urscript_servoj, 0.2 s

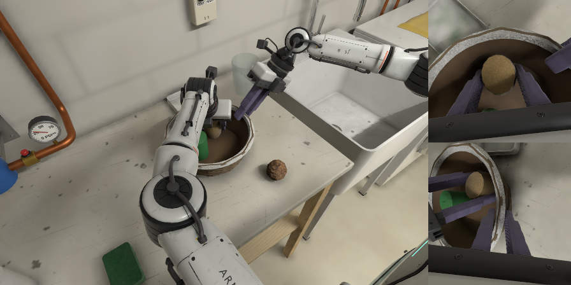R joints 82 25 -78 57 -74 68 -152, 641 -73 78, 14 57 -81, 0 -82 -58, 19. L joints 89 7 -99 48 94 -56 2, 690 6 41, 35 -28 -89, -63 -78 0, 59. Torso joints 371. Camera 189 283 632, 57 -31 -76, -54 -84 -6
servoj([1.4235, 0.4385, -1.3611, 0.9889, -1.2930, 1.1915, -2.6479]) # right
rq_move(216) # right
servoj([1.5539, 0.1195, -1.7243, 0.8359, 1.6440, -0.9728, 0.0421]) # left
rq_move(138) # left
set_torso([0.371])

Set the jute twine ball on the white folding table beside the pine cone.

servoj([1.4239, 0.4393, -1.3611, 0.9904, -1.2930, 1.1914, -2.6454]) # right
rq_move(220) # right
servoj([1.5535, 0.1220, -1.7238, 0.8382, 1.6441, -0.9713, 0.0400]) # left
rq_move(148) # left
